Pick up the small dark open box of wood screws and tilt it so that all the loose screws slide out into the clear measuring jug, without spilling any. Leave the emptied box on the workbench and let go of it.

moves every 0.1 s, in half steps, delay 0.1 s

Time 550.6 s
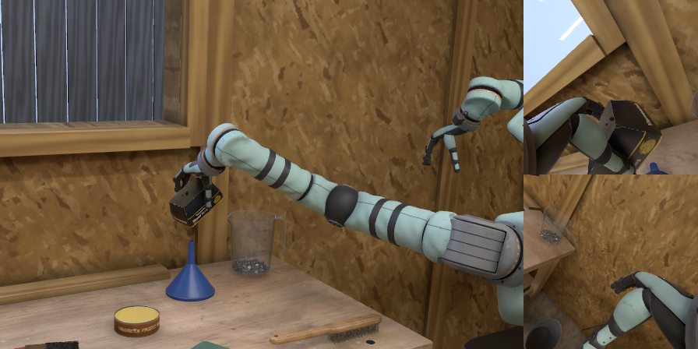C511 R613563641498600499450500587081t513490603i518589604m503589605e695524651 L464586618490596527579524444065t509505604i518428605m503426605e549582597

L437544443482494519500
L444552449480494520500
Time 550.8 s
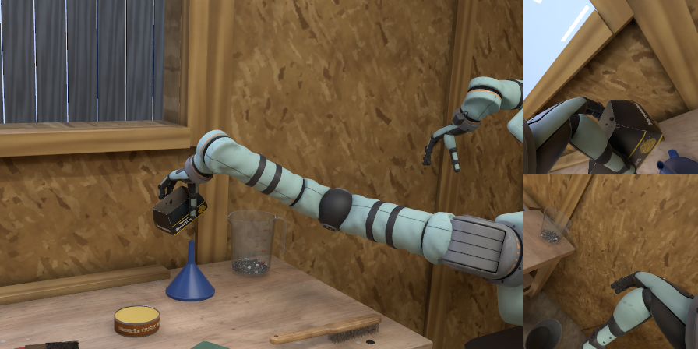C511 R613563641498600499450500587081t513490603i518589604m503589605e695524651 L456591611483596520579526444065t511505604i518428605m503426605e545583592

L453560453479494521500
L461564458477496521500
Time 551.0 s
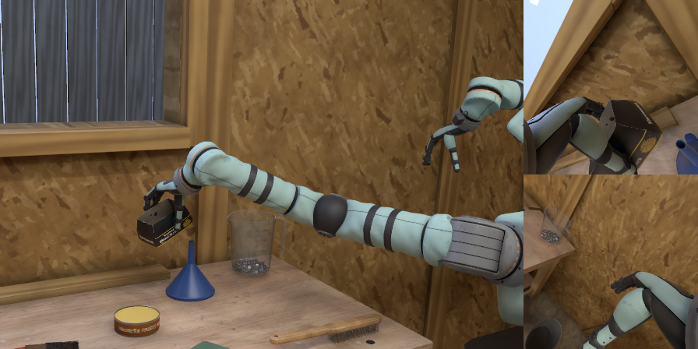C511 R613563641499600499450500587081t513490603i518589604m503589605e695524651 L448597605476596513578527444065t511505604i518428605m503426605e542586588

L469566466474496525500
L480576476472496526500t501461498
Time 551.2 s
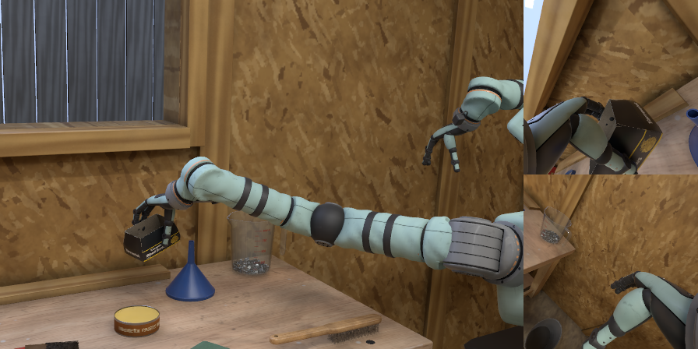C511 R613563641499600499450500587081t513490603i518589604m503589605e695524651 L443605600468595504577528443065t512505604i518428605m503426605e541591587

L490584483475498522500e517576503
L499584492484498514500e515570500
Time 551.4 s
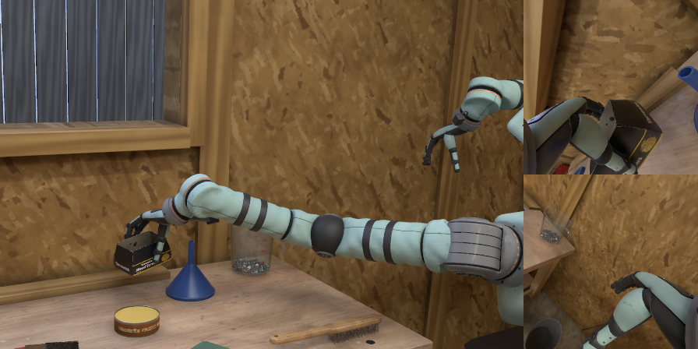C511 R613563641499600499450500587081t513490603i518589604m503589605e695524651 L440611597461592496575530441065t512505604i518428605m503426605e542598587

L504578498
L505556502
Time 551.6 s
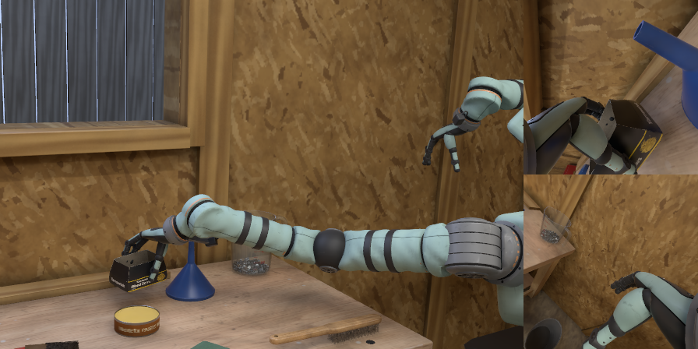C511 R613563642499600499450500587081t513490603i518589604m503589605e695524651 L438623595454588488573530439065t511505604i518428605m503426605e544606587

L505532502
L504510500
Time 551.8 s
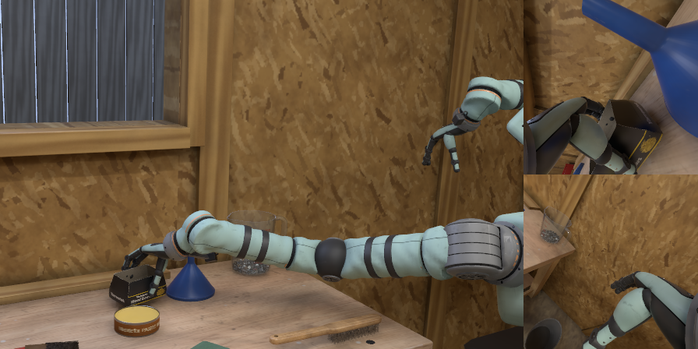C511 R613563641499600499450500587081t513490603i518589604m503589605e695524651 L438631595454588487574530439065t511505604i518428605m503426605e545610587

L506498499498500501500
hold
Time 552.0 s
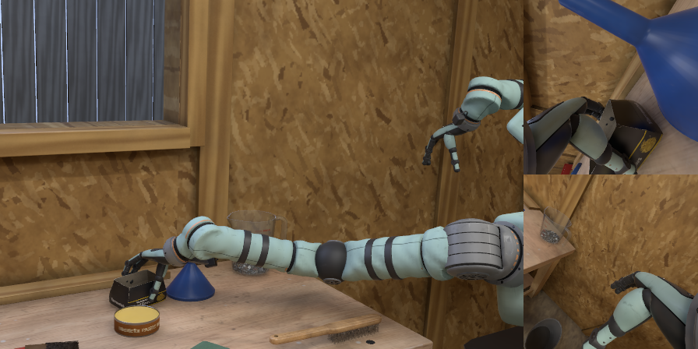C511 R613563641499600499450500587081t513490603i518589604m503589605e695524651 L438633595454588487574530439065t511505604i518428605m503426605e545611587

L504494498
Lt500471500i500518498m500508499
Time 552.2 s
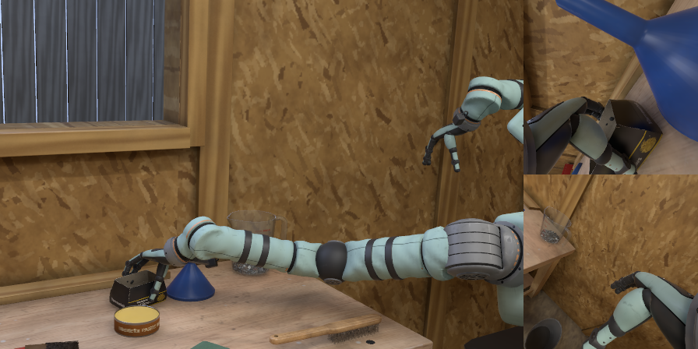C511 R613563641499600499450500587081t513490603i518589604m503589605e695524651 L438633595453587487573530439065t511505604i518428605m503426605e545611587

Lt500490502i500506500m500503500
Lt500501500i500499500m500499500
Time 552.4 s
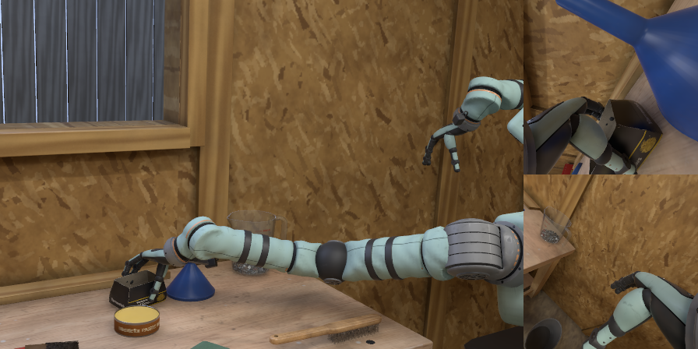C511 R613563641499600499450500587081t513490603i518589604m503589605e695524651 L438633595454588487573530439065t511505604i518428605m503426605e545611587

L504492498t500501500i500499500
L504488500t500501500i500498500m500498500
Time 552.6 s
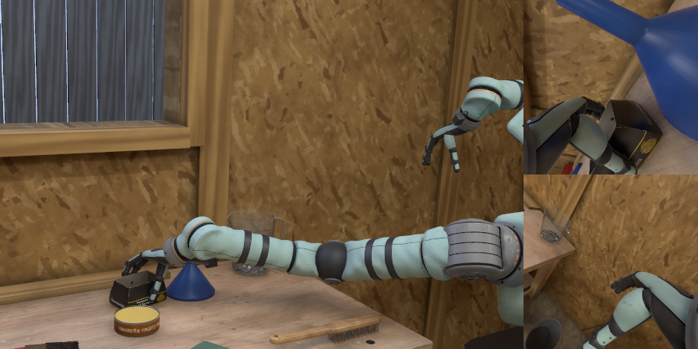C511 R613563641499600499450500587081t513490603i518589604m503589605e695524651 L438633595454588487573530439068t511507604i518427605m503425605e545611587

L507482501i500498500m500498500
L508474503t501503499i499493500m500493500
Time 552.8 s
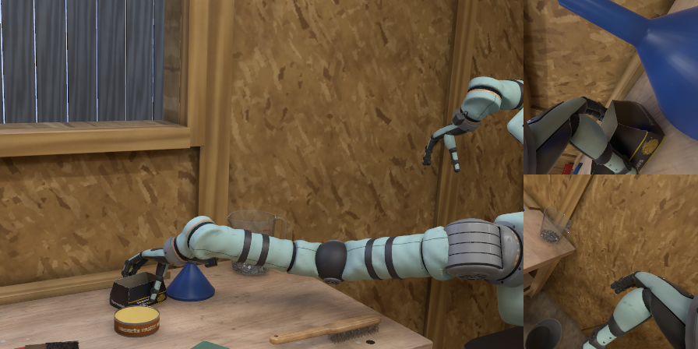C511 R613563641499600499450500587081t513490603i518589604m503589605e695524651 L438632595454588487573530439071t511509604i518426605m503424605e545610587

L512458508t502509496i500485499m500483499
L519442509t502513493i500480495m500480496
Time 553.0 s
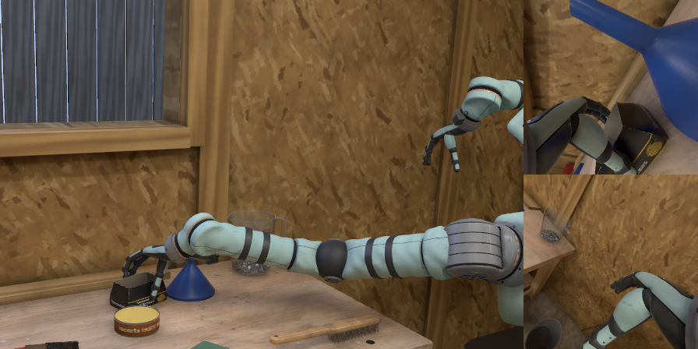C511 R613563641499600499450500587081t513490603i518589604m503589605e695524651 L439630596453587487573530439074t511509604i518423605m503422605e545610588

L528428509t502511493i500485494m500486495
L535422509t499505497i500493496
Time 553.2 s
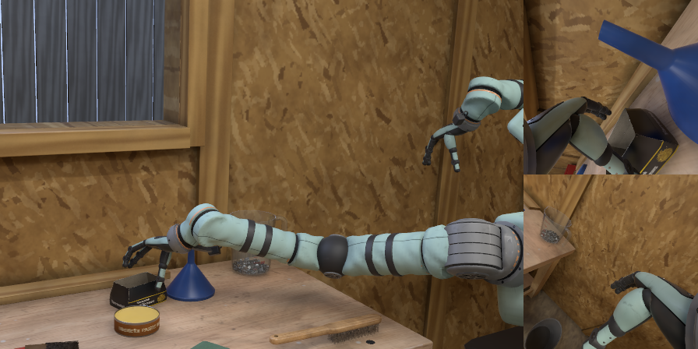C511 R613563641499600499450500587081t513490603i518589604m503589605e695524651 L440625597453587487573530439080t512516601i518410604m503409604e546607590

L536430506t499500500i500494496
L532442503t501497502
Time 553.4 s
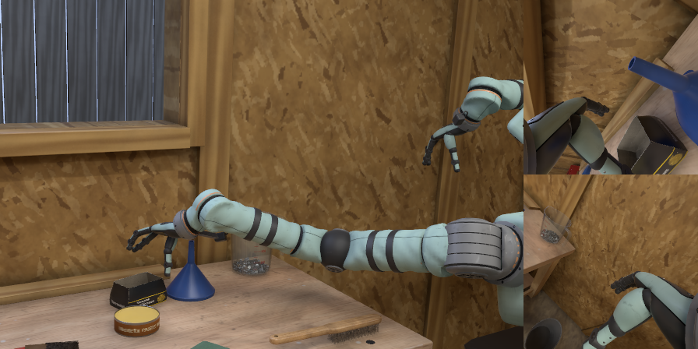C511 R613563641499600499450500587081t513490603i518589604m503589605e695524651 L444616598453587487573530439080t513521597i518406602m503403601e548605593

L525460502
L517474499t500499500
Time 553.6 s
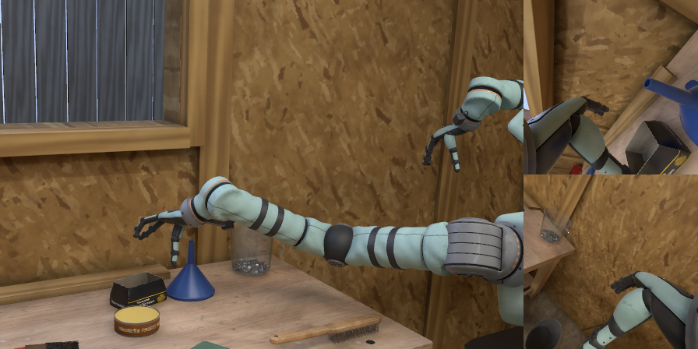C511 R614563641499600499450500587081t513490603i518589604m503589605e694524651 L447610598453587487573530439080t512520598i518405602m503402600e549603595

L510484498t499500500
hold
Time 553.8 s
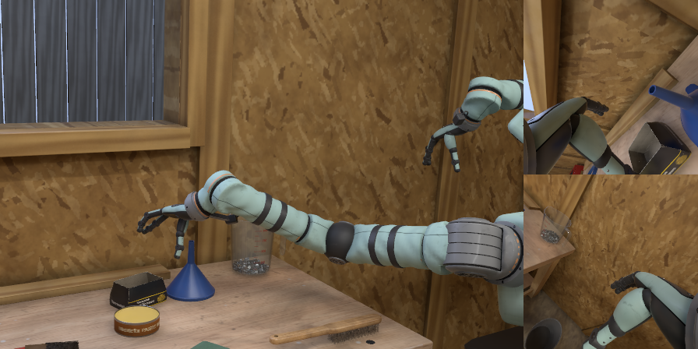C511 R613563641499600499450500587081t513490603i518589604m503589605e694524651 L449608598453587487573530439080t513518599i518404601m503402600e550602596

hold
hold
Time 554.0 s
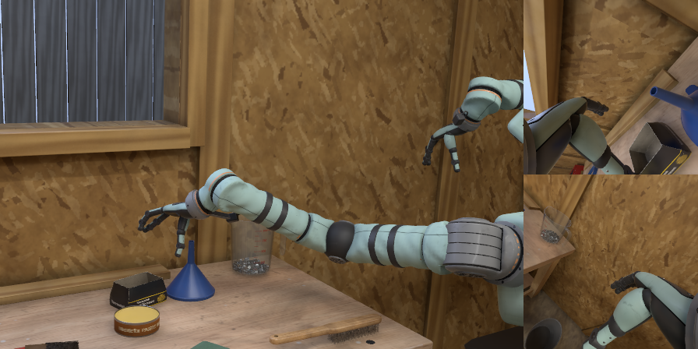C511 R613563641499600499450500587081t513490603i518589604m503589605e694524651 L449607598453587487573530439080t512519599i518404601m503402600e550602596

hold
hold
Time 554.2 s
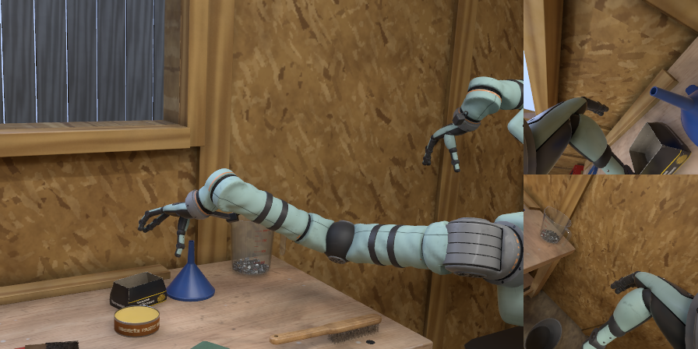C511 R613563641499600499450500587081t513490603i518589604m503589605e694524651 L449607598453587487573530439080t512519599i518404601m503402600e550602596

L502496499
hold
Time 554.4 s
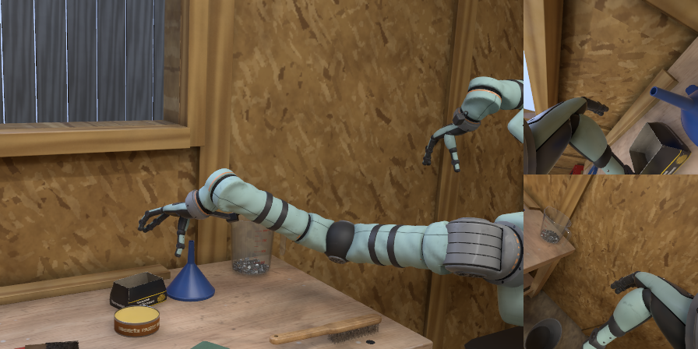C511 R613563641499600499450500587081t513490603i518589604m503589605e695524651 L449607598453587487573530439080t512519599i518404601m503402600e550602596

hold
hold
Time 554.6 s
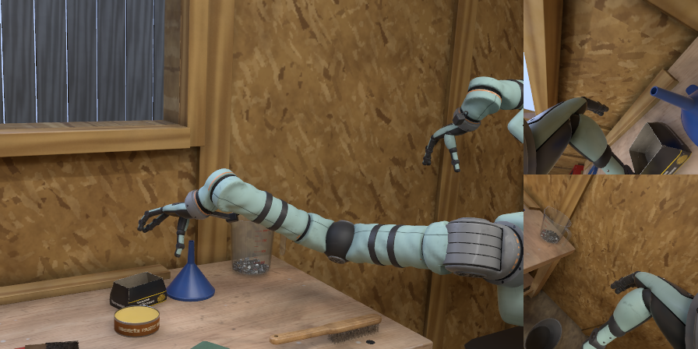C511 R613563641499600499450500587081t513490603i518589604m503589605e695524651 L449607598453587487573530439080t512519599i518404601m503402600e550602596

done
